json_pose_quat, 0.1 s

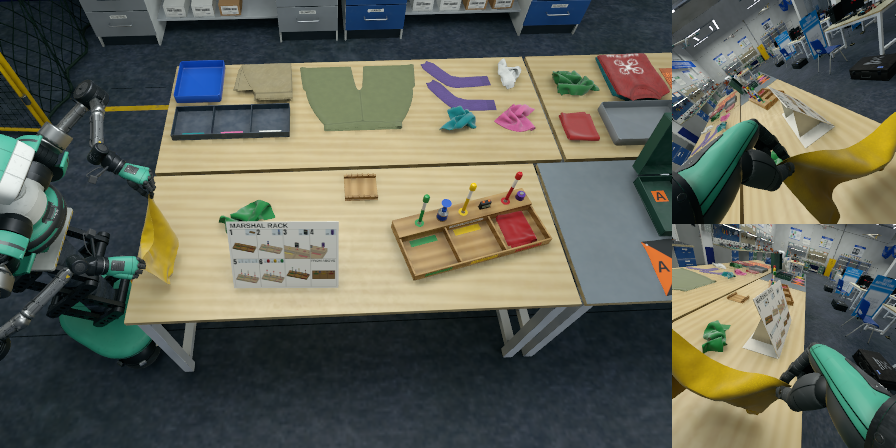R 452 -195 261, 14 40 -91, 99 -11 11, 0, tips 13 41 124, 17 51 125, 7 45 63, -10 43 56, -22 42 51. L 467 45 338, 19 -16 -97, -96 17 -22, 0, tips 17 -39 124, 17 -51 124, 7 -45 63, -10 -43 56, -22 -42 51. Base. Camera 1101 -983 1725, 3 53 -84, 100 -4 0
{"right": {"position": [0.452, -0.195, 0.261], "rotation": [0.100, -0.722, -0.658, -0.191], "gripper": 0.000, "thumb": [0.013, 0.041, 0.124], "index": [0.017, 0.051, 0.125], "middle": [0.007, 0.045, 0.063], "ring": [-0.010, 0.043, 0.056], "little": [-0.022, 0.042, 0.051]}, "left": {"position": [0.467, 0.045, 0.338], "rotation": [0.021, -0.631, 0.766, -0.123], "gripper": 0.000, "thumb": [0.017, -0.039, 0.124], "index": [0.017, -0.051, 0.124], "middle": [0.007, -0.045, 0.063], "ring": [-0.010, -0.043, 0.056], "little": [-0.022, -0.042, 0.051]}, "base": [0.000, 0.000, 0.000]}

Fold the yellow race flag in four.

{"right": {"position": [0.448, -0.202, 0.269], "rotation": [0.053, -0.716, -0.678, -0.156], "thumb": [0.020, 0.078, 0.103], "index": [0.024, 0.014, 0.102], "little": [-0.021, 0.041, 0.051]}, "left": {"position": [0.458, 0.046, 0.316], "rotation": [0.022, -0.661, 0.741, -0.113], "thumb": [0.020, -0.073, 0.105], "index": [0.023, -0.021, 0.105], "middle": [0.006, -0.045, 0.063], "little": [-0.021, -0.041, 0.052]}}
